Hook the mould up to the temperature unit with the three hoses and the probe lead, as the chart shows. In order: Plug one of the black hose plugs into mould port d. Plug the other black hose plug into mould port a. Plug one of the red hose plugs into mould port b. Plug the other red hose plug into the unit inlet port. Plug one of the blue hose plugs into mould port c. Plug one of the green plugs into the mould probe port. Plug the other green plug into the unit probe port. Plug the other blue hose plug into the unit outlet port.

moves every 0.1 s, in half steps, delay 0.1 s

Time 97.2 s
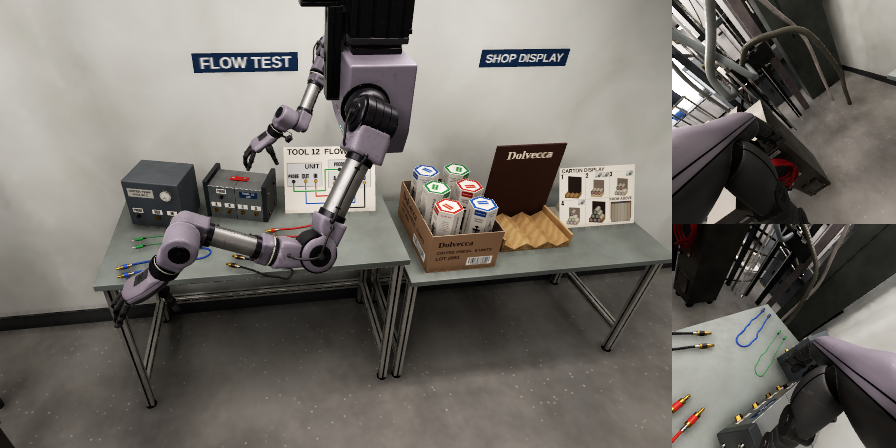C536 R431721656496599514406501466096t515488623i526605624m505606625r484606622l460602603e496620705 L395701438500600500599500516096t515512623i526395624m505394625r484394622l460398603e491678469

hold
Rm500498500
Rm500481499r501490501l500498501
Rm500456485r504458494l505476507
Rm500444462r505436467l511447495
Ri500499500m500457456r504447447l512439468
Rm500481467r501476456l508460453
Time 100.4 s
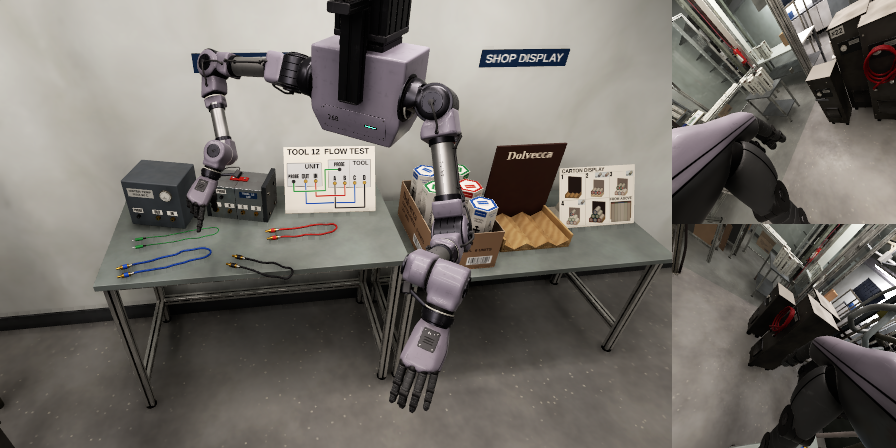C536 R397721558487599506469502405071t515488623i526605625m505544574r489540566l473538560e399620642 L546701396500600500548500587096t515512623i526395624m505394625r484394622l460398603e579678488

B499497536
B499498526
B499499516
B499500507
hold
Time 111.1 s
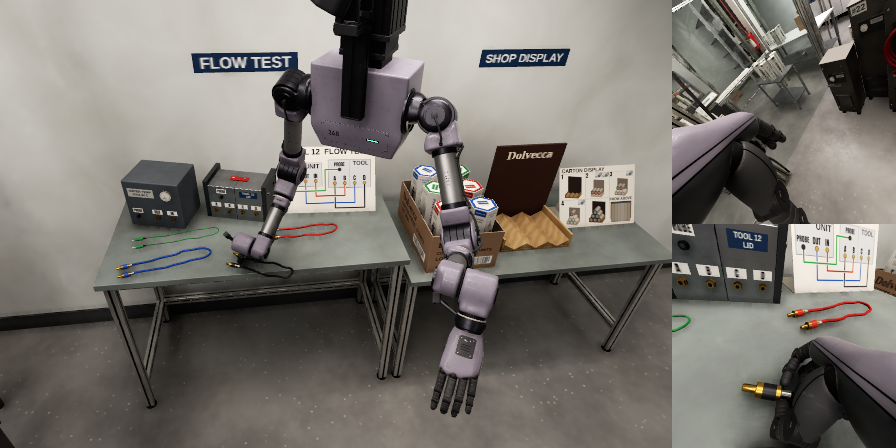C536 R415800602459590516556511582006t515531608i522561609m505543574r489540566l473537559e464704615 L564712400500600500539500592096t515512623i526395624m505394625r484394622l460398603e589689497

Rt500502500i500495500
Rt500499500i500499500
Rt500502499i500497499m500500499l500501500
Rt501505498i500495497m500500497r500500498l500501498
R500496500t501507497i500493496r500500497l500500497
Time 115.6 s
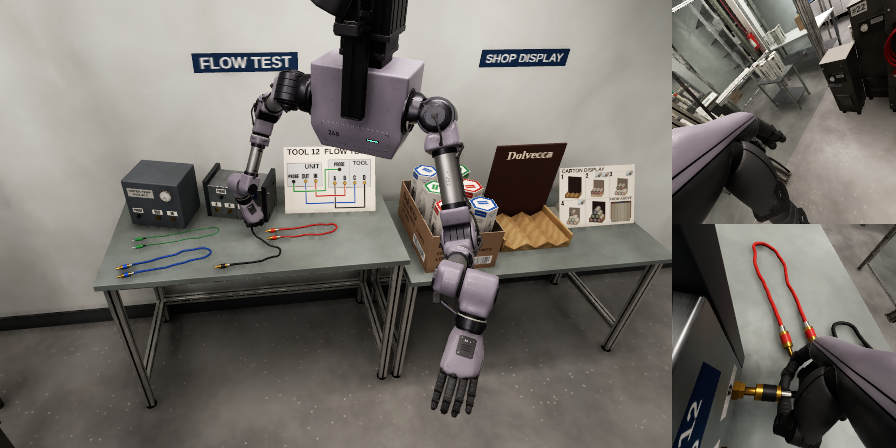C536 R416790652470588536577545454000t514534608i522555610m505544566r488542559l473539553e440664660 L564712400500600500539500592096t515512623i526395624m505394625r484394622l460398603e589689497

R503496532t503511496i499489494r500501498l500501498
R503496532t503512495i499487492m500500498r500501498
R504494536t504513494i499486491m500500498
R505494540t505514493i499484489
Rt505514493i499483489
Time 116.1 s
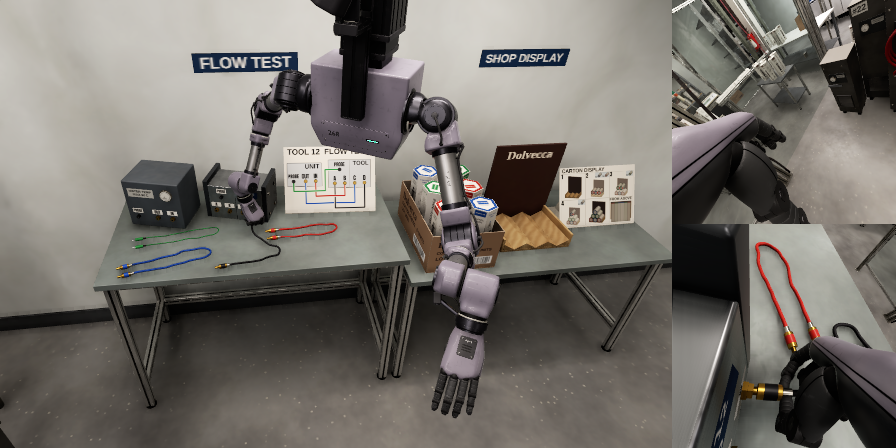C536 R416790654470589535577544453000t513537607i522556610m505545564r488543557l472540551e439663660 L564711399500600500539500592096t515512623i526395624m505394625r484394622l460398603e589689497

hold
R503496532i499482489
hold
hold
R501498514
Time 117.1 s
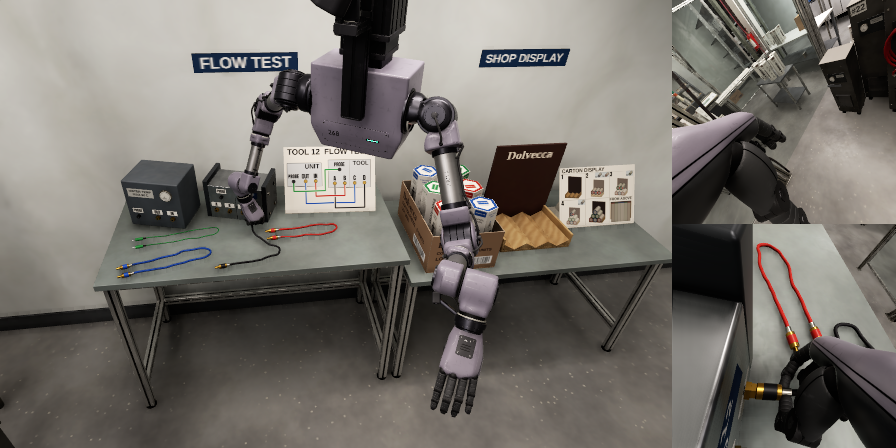C536 R416790655471588537577545454000t514538607i522556610m505545563r488543556l472540551e440664660 L564712400500600500539500592096t515512623i526395624m505394625r484394622l460398603e589689497

R499502493
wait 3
R499500496t503513493i499485490m500500501
R500500497t502504497i500495495m500499505r500498504l500499503
Rt502494500i501506498m500501507r500498508l500499504
R500496497t501490501i501511499m500499509r500499507l501497506
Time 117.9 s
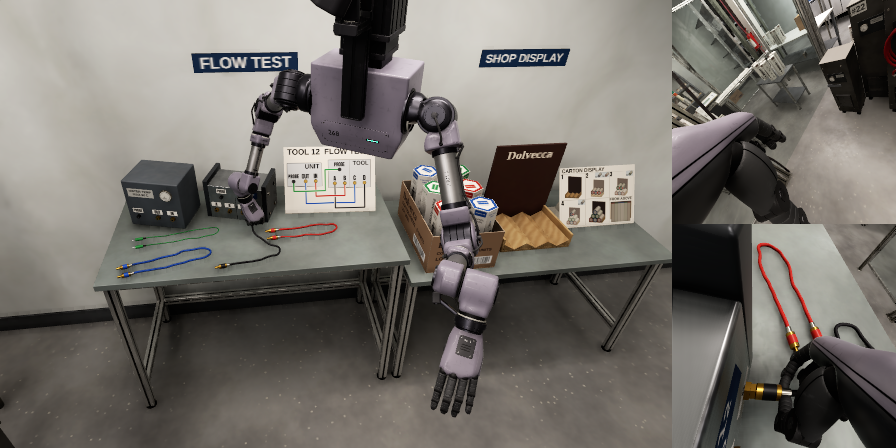C536 R416791654470588537577545454000t514537607i522555610m505544564r488542557l472540552e440664660 L564712400500600500539500592096t515512623i526395624m505394625r484394622l460398603e589689497

R507476489t501490501i501511500m500500507r500499506l500498506
R513458481502496499500r500499504
R508464465503478495500t500498501i500502501m500500502r500499502
R498478450508458491500
R488488438512446490500t500501500
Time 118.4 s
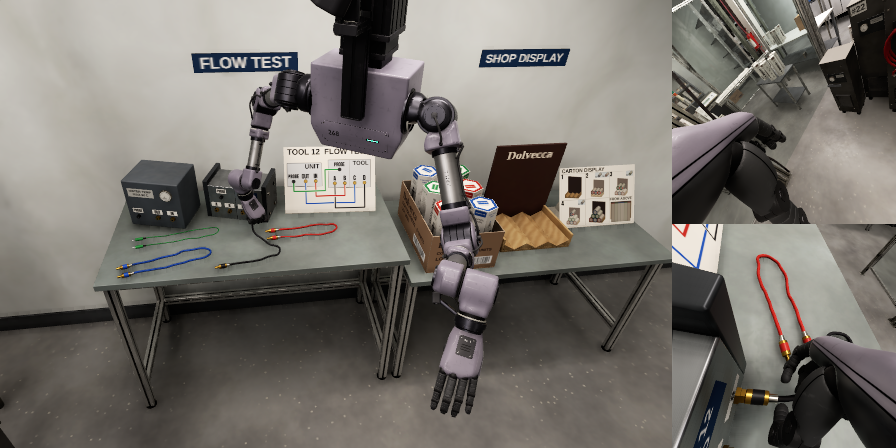C536 R418784650469588536580544460014t515526608i523567609m505544574r489540566l473537559e438658662 L564712400500600500539500592096t515512623i526395624m505394625r484394622l460398603e589689497

R479490434512440490500i500499500
R474496434514440491500
R467498434514440491500
R465502433514442491500
R460502432515442493500
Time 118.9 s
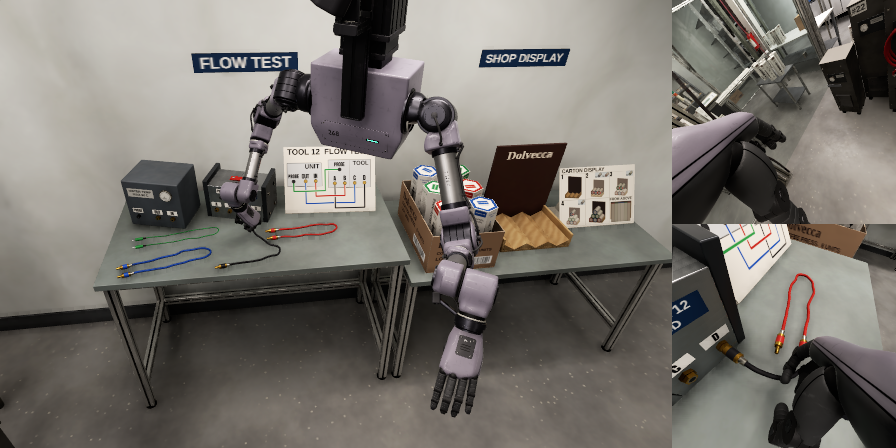C536 R411782633460588526592538512013t515527608i523566610m505544574r489540566l473537559e439670655 L564712400500600500539500592096t515512623i526395624m505394625r484394622l460398603e589689497

R458502431515442493500
R457500429515442493500
R457498429516442494500
R457498426518440493500
R461498431516446492500
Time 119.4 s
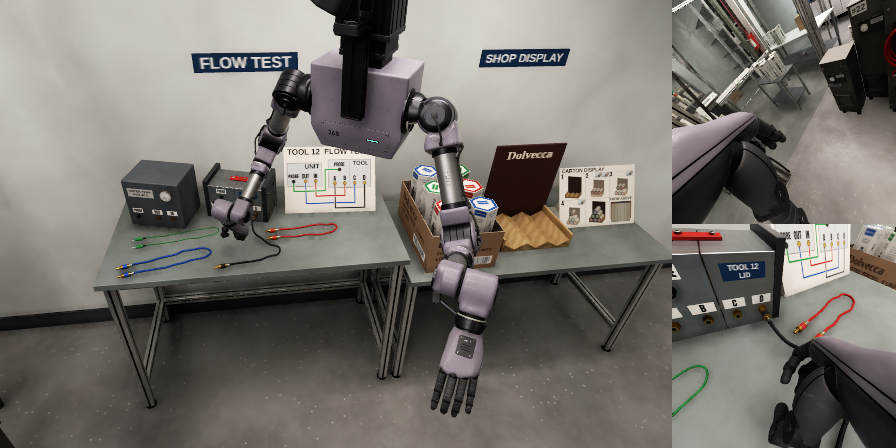C536 R400782614456588515573526563012t515527608i523566610m505544574r489540566l473537559e445689639 L564712400500600500539500592096t515512623i526395624m505394625r484394622l460398603e589689497

R466496440516454492500
R472496450513462494500
R481498461510472497500
R489500480507484499500
hold
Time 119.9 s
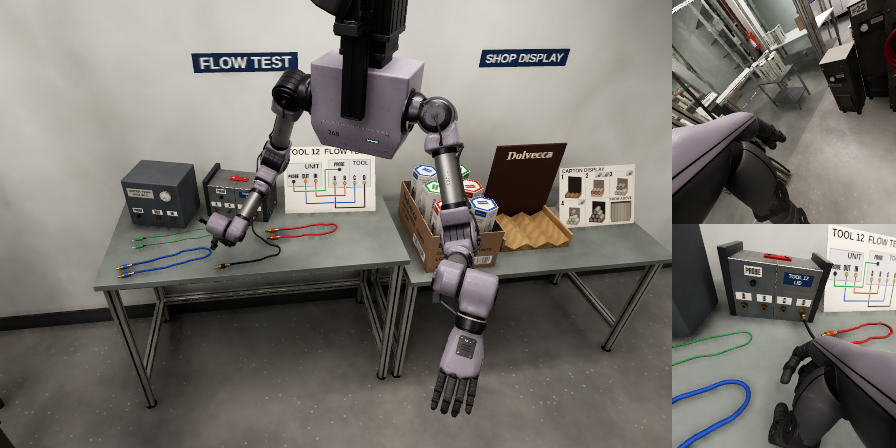C536 R391781599458590509544512589012t515527608i523566610m505544574r489540566l473537559e449699623 L564712400500600500539500592096t515512623i526395624m505394625r484394622l460398603e589689497

hold
hold
B497500504
B487500516
B474499533
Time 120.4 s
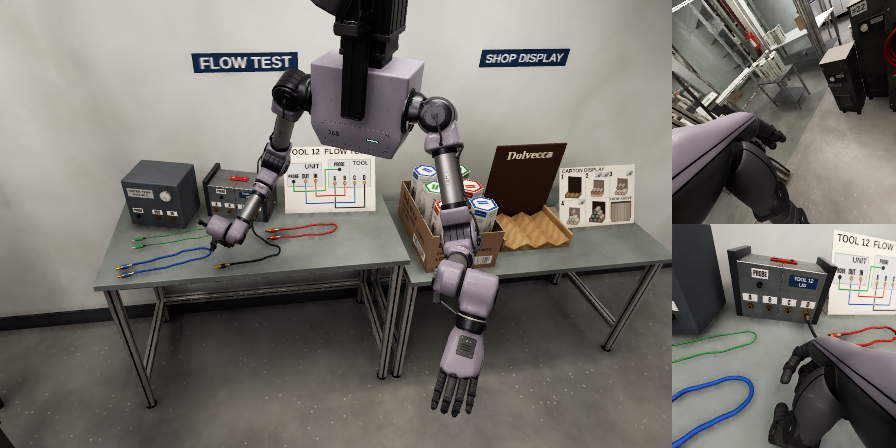C536 R391781598457590509541511591012t515527608i523566610m505544574r489540566l473537559e449699622 L564712400500600500539500592096t515512623i526395624m505394625r484394622l460398603e589689497

B462498548
B453497559
B447497567
B446496568
B449496564
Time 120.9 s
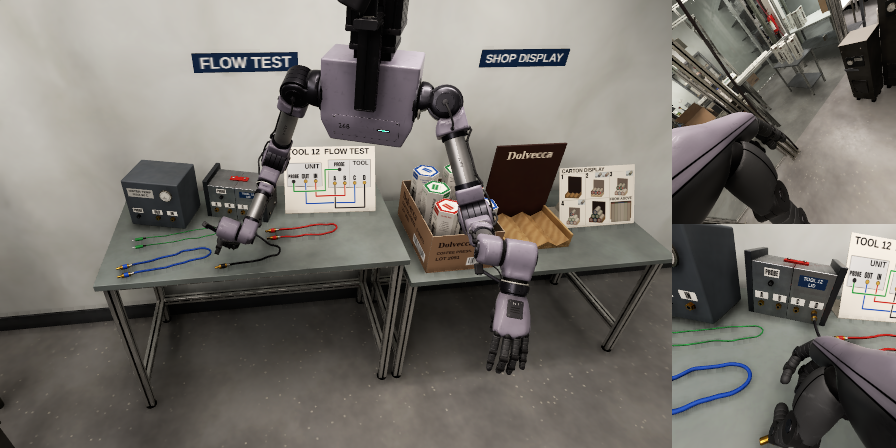C536 R396781593456590501524510596012t515527608i523566610m505544574r489540566l473537559e449699627 L602712430500600500521500598096t515512623i526395624m505394625r484394622l460398603e609689530

B457497555
R497498497 B467499543
B479499527
hold
hold
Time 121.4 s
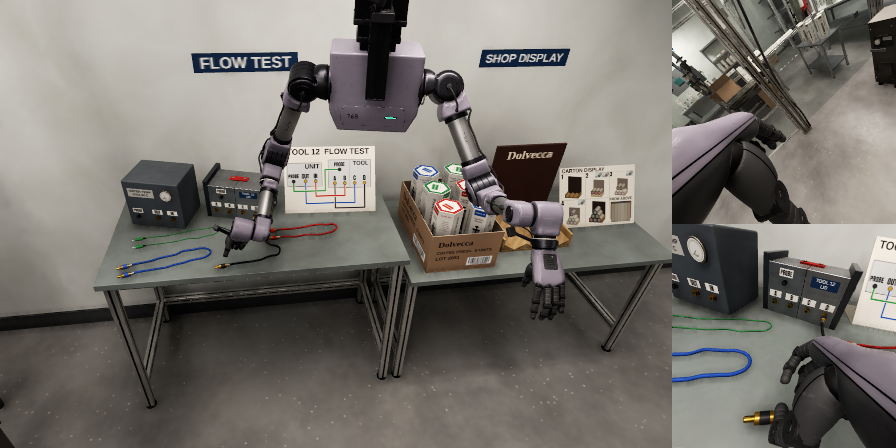C536 R402781590457590493506510599012t515527608i523566610m505544574r489540566l473537559e447699633 L634712467500600500503500600096t515512623i526395624m505394625r484394622l460398603e623689567

hold
R501500502499500498500
R500500503
hold
hold
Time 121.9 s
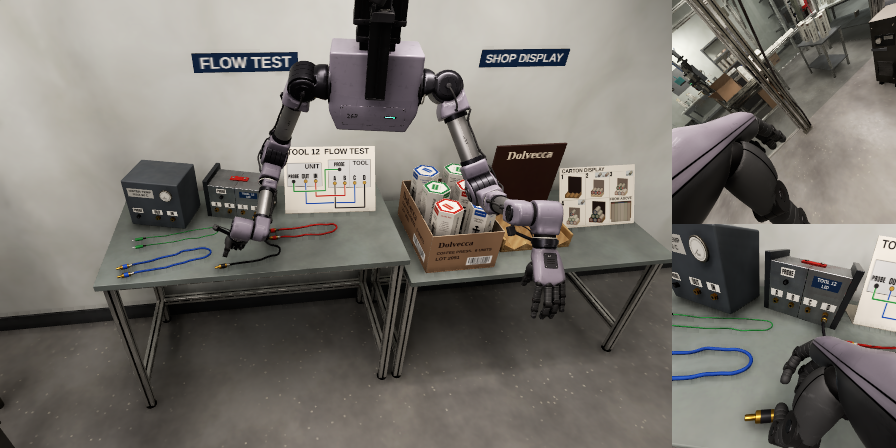C536 R401781589457590493506511599012t515527608i523566610m505544574r489540566l473537559e446699633 L634712467500600500503500600096t515512623i526395624m505394625r484394622l460398603e622689566

hold
hold
R500526500
R501554502
R503570500
R503572500500500503500
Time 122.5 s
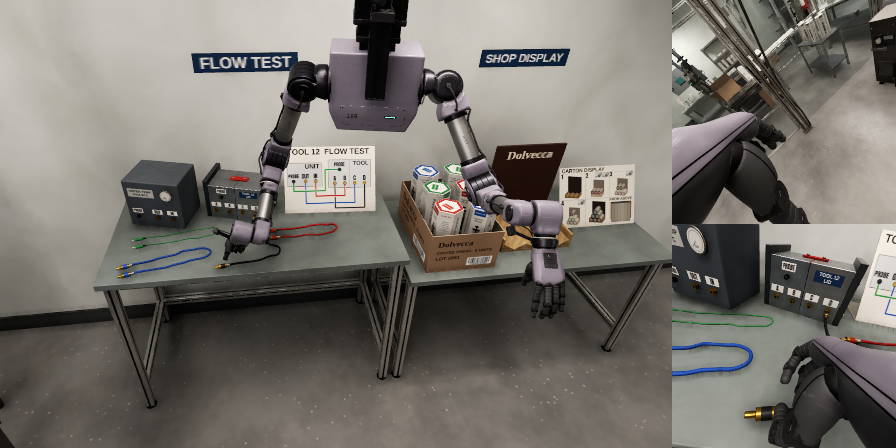C536 R401786589457590493506511599012t515527608i523566610m505544574r489540566l473537559e449701630 L634712467500600500503500600096t515512623i526395624m505394625r484394622l460398603e622689567

R501558502
R503540500
R500520500
hold
hold
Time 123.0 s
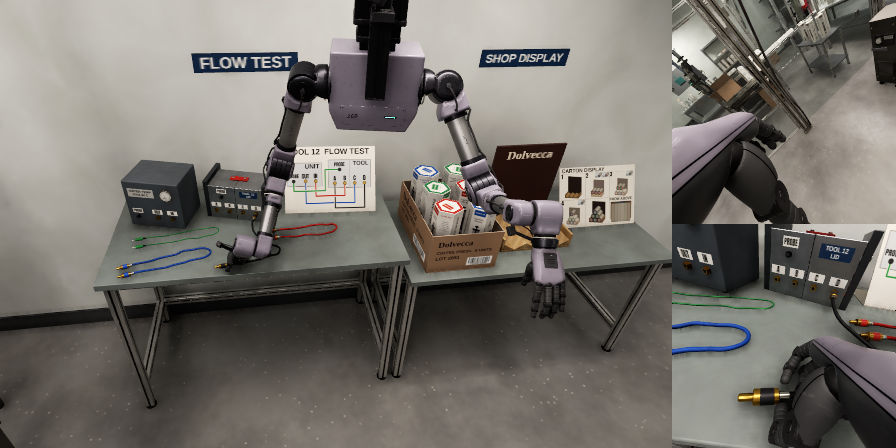C536 R401800590456590493506511599012t515527608i523566610m505544574r489540566l473537559e453704620 L634712467500600500503500600096t515512623i526395624m505394625r484394622l460398603e622689567

hold
hold
Rt500501500i500498500
Rt500504500i500495500
hold
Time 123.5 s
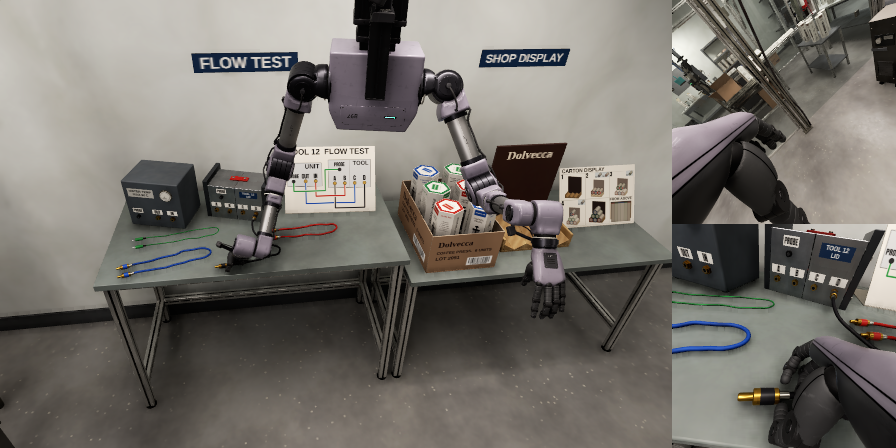C536 R401800590457590493506511599012t515527608i523566610m505544574r489540566l473537559e453704620 L634712467500600500503500600096t515512623i526395624m505394625r484394622l460398603e622689567

Rt500504500i500495500
Ri499495500
Rt500502500i499495500
Rt500503500i499495500
Rt500503500i499495500
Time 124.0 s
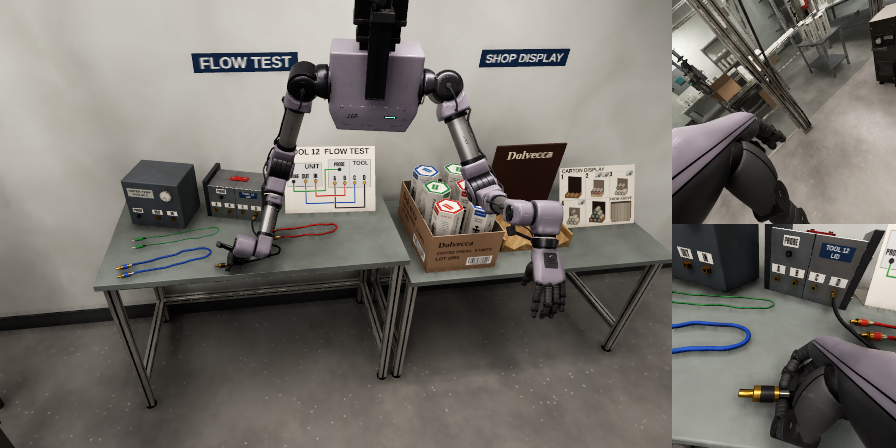C536 R401800590456590493506511599004t515532608i522558610m505544574r489540566l473537559e453704620 L634712467500600500503500600096t515512623i526395624m505394625r484394622l460398603e622689567

Rt500504500i500500499
Rt500502499
Rt501503499i500496498m500500499
Rt501504497i499492497m500500497r500501498l500501498
R500496500t501506497i499491496r500500497l500500497
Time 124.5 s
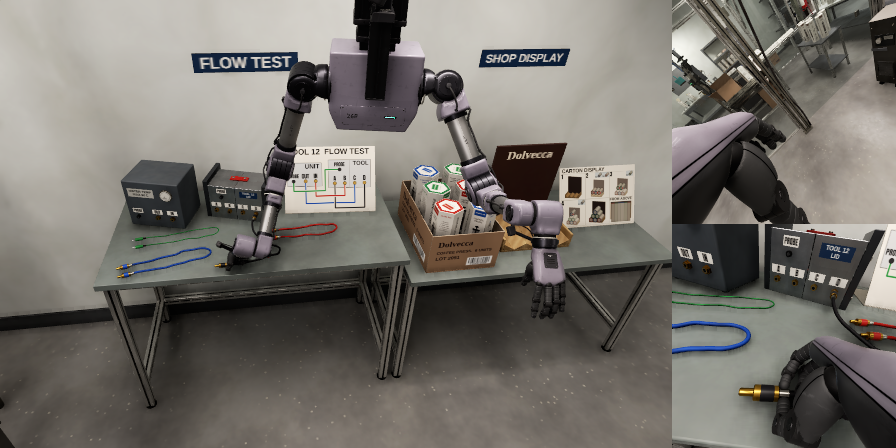C536 R401800590456590493506511599001t515534608i522557610m505544574r489540566l473537559e453704620 L634712467500600500503500600096t515512623i526395624m505394625r484394622l460398603e622689567

R500480500m500500497r500500497
R497462503500504500500m500500497r500500497l500500498
R487456516495516504500m500500497r500500497l500500498
R477462529491532508500t502507497m500500497r500500497l500500498
R467470545489546512500
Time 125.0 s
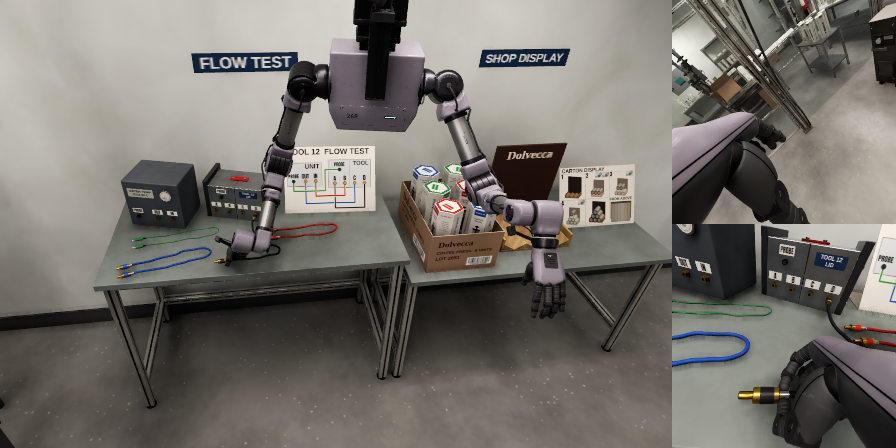C536 R400793591455589493511513599000t515534608i521554609m505544569r489540561l473538556e450702626 L634712467500600500503500600096t515512623i526395624m505394625r484394622l460398603e622689567

R462480555487554513500m500500497r500501497l500501498
R460488561486556511500
R457492564486556511500
R457494564486556511500i500493496m500500497r500501498l500501498
R460496564486556511500
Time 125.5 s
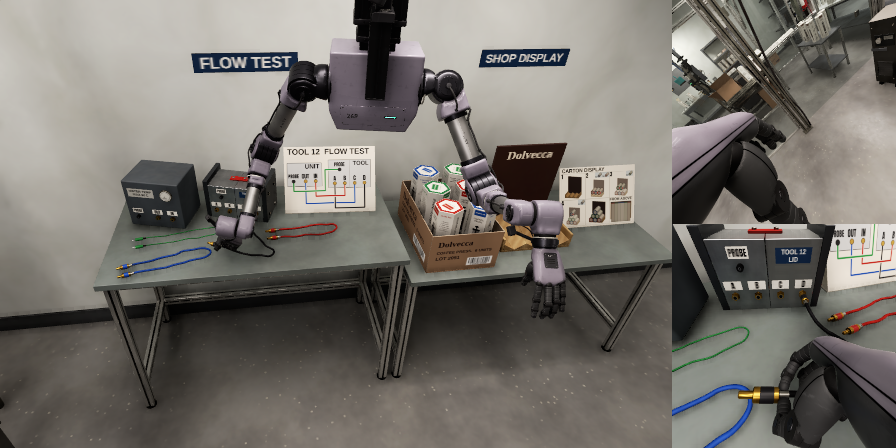C536 R390788606445583507552527581000t515534608i521554609m505544566r488541558l473538553e436694635 L634712467500600500503500600096t515512623i526395624m505394625r484394622l460398603e622689567

R461496566486556511500
R461494563486556511500m500501499r500501499l500501499
R463494562486556514500
R464496560486554514500
R466496562486554514500
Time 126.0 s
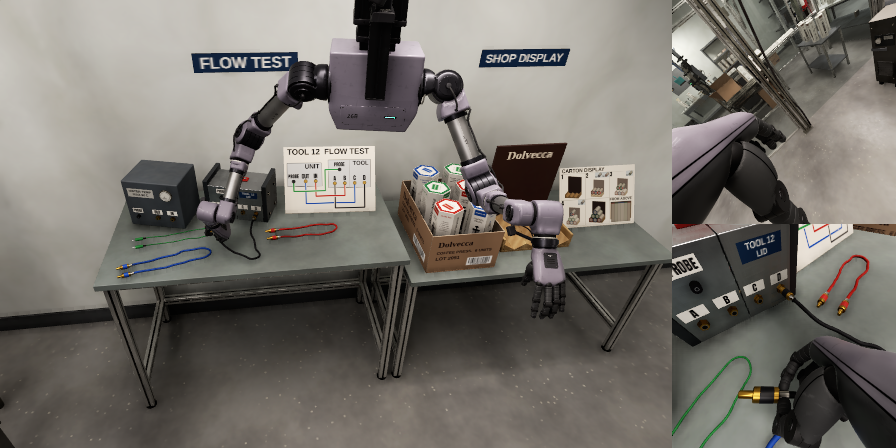C536 R380787624444578526580544541000t515534608i521554609m505545563r488543556l472540551e423682641 L634712467500600500503500600096t515512623i526395624m505394625r484394622l460398603e622689567

R467498561486556514500
R470502558483554514500
R475506557483554514500
R478512552483552517500
R483518548484550518500
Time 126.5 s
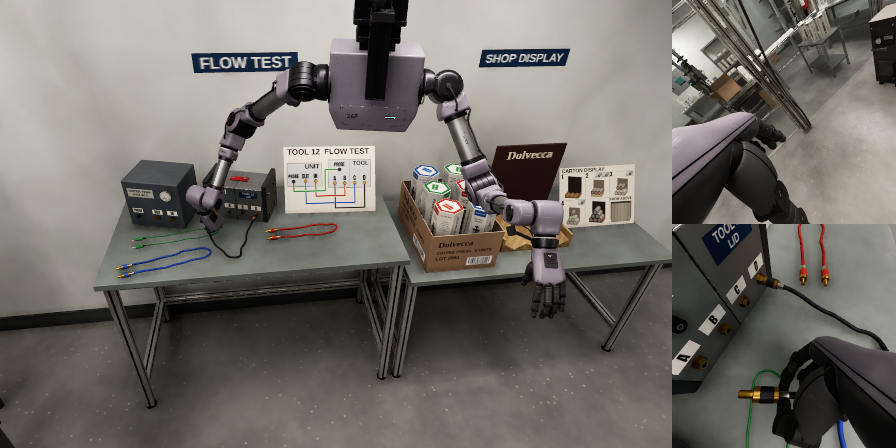C536 R372787641451576543581558491001t515534608i521554609m505545563r488543556l472540551e416673645 L634712467500600500503500600096t515512623i526395624m505394625r484394622l460398603e622689567

R489518543486542517500
R494516536487532513500
R500510534494518508500
R501504530497506503500
R502500519
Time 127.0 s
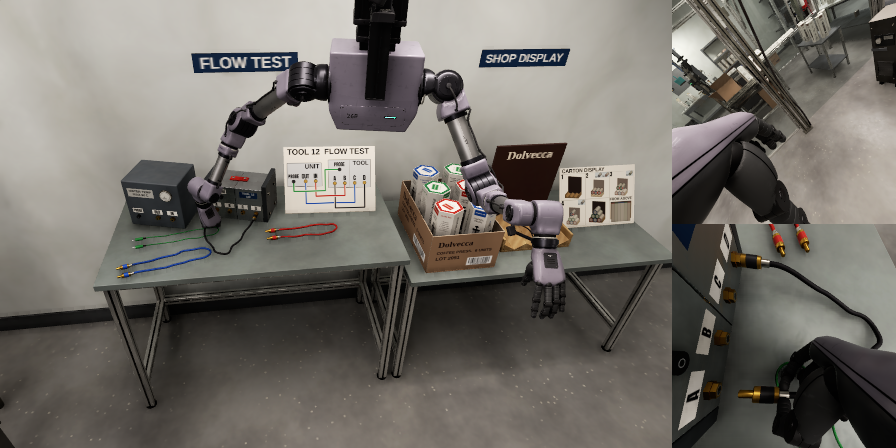C536 R370791652457575550564564458001t515534608i521554609m505545563r488543556l472540551e418673647 L634712467500600500503500600096t515512623i526395624m505394625r484394622l460398603e622689567

hold
hold
hold
R503496503491498502500
R506494508484496503500
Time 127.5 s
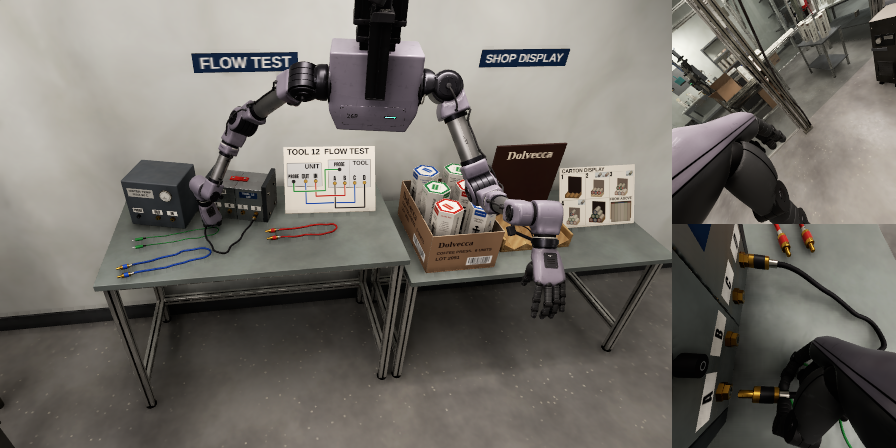C536 R370791654457576549564564457001t515534608i521554609m505545563r488543556l472540551e418673648 L634712467500600500503500600096t515512623i526395624m505394625r484394622l460398603e622689567

R505494512487496503500
R504498507
R501500504
R501500507
R501500507
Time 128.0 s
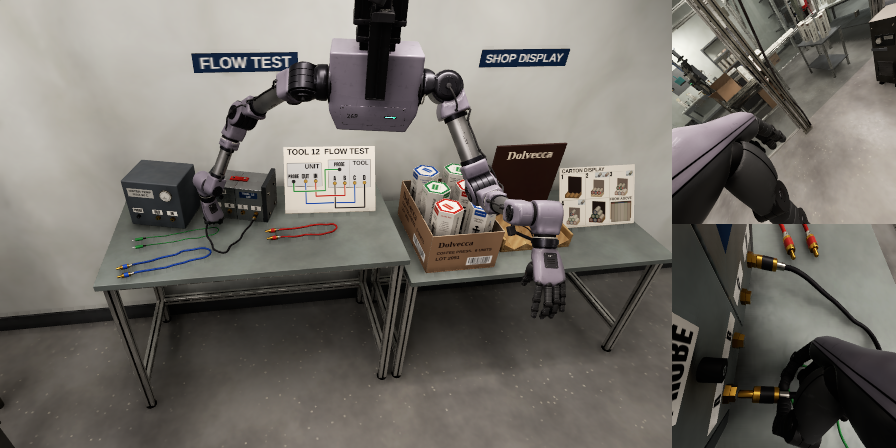C536 R371790656455578542564562454001t515534608i521554609m505545563r488543556l472540551e417669652 L634712467500600500503500600096t515512623i526395624m505394625r484394622l460398603e622689567

R502500506
hold
hold
hold
R501498507t502511495i499489493m500500501r500500501
R501498514t503516492i499485490
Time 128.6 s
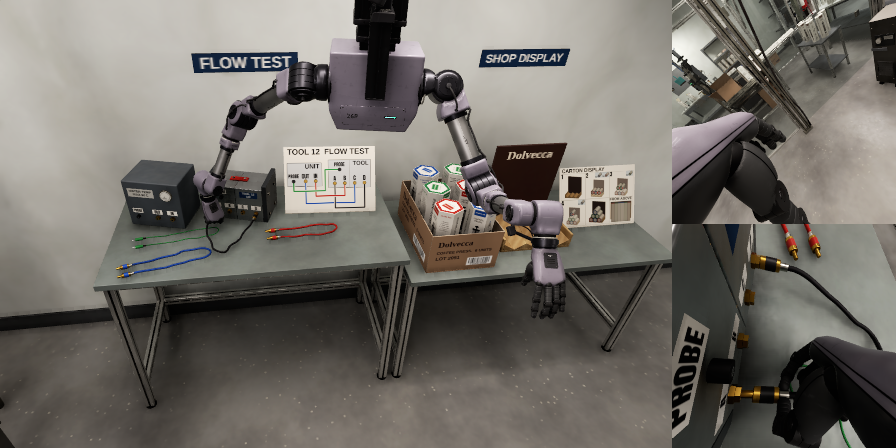C536 R371790657455578542564562454001t515534608i521554609m505545563r488543556l472540551e417668652 L634712467500600500503500600096t515512623i526395624m505394625r484394622l460398603e622689567

R502496522i499484490
R502496527502500499500t503516492m500500499
R501496533i499484489r500500499
R501496533i499483489
R502494537
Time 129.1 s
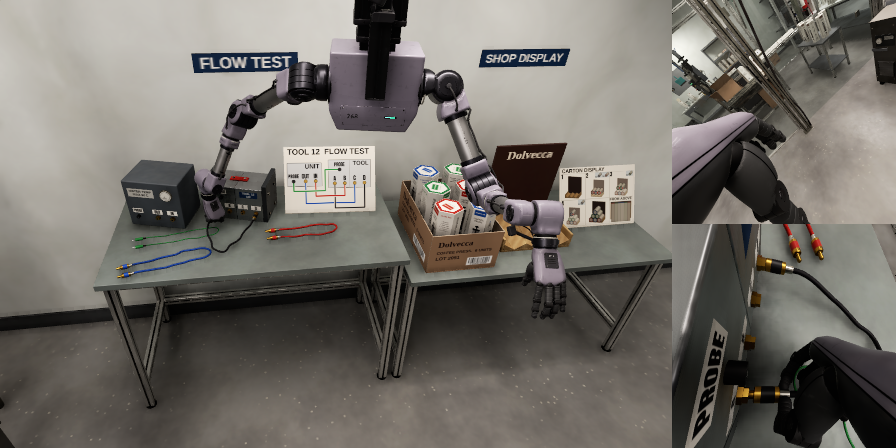C536 R372790659455579541564561453000t514536607i522555610m505545563r488543556l472540551e417668653 L634712466500600500503500600096t515512623i526395624m505394625r484394622l460398603e622689567

R503494542
R503494539
hold
hold
R498498525
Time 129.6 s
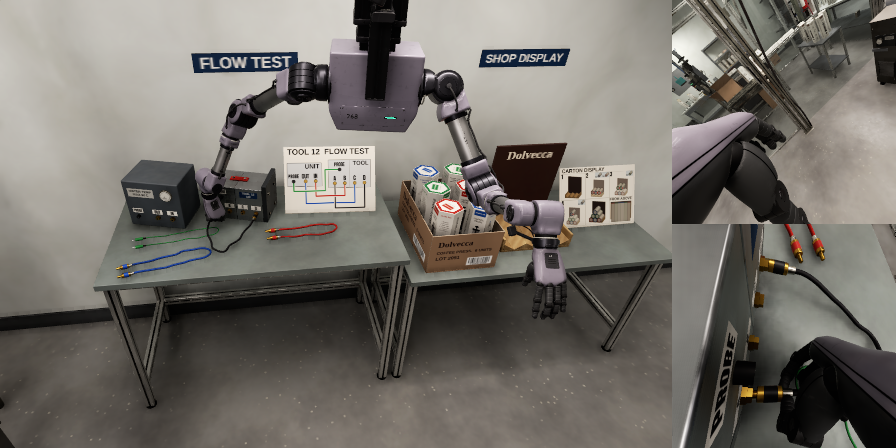C536 R372790660455579541564561453000t512538606i522556611m505545562r488543556l472540551e417667654 L634711466500600500503500600096t515512623i526395624m505394625r484394622l460398603e622689567

R494500518
R497498531
R500494547
R501494548
R500494541
